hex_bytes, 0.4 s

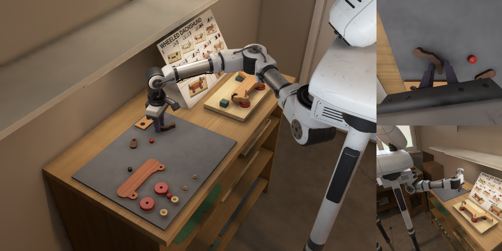R -125 932 1112, 0 100 0, -35 0 -94, 26. Base. Camera 956, -1 64 77, 100 1 0

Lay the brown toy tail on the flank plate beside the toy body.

803801804800800800FFF800800800
